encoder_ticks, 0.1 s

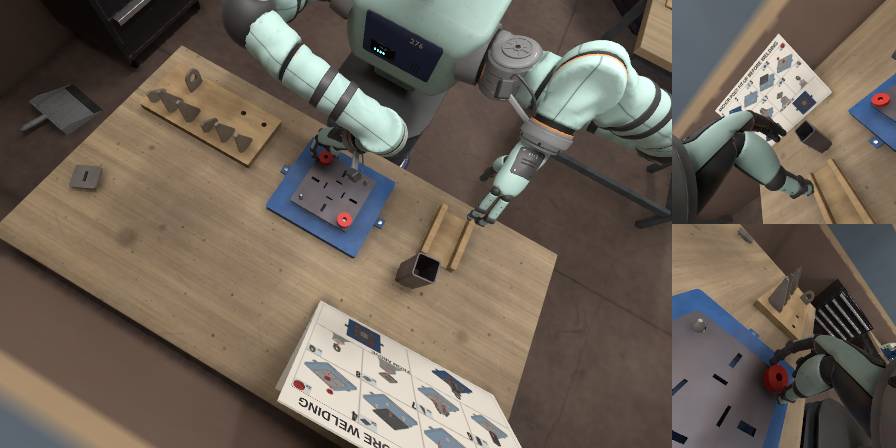R joints 121 26 -89 96 -127 145 -49, 428 -20 60, 0 0 -100, -12 -99 0, 9, tips -5 25 104, 30 56 105, 6 37 59. L joints 102 98 -46 128 130 -114 102, 449 276 242, 0 0 -100, -99 -13 0, 68, tips 13 1 104, 17 -79 105, 3 -80 105. Torso joints 141. Base. Camera 771 111 690, -32 -5 -95, -49 87 12
3422,2344,1033,3137,603,3701,1494,9,-5,25,104,30,56,105,6,37,59,3210,3159,1530,3501,3523,754,3207,68,13,1,104,17,-79,105,3,-80,105,141,0,0,2048

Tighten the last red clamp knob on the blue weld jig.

3422,2344,1033,3137,603,3701,1494,0,5,34,104,24,46,103,5,37,58,3209,3159,1530,3501,3523,754,3207,68,13,1,104,17,-80,105,4,-80,105,141,0,0,2048
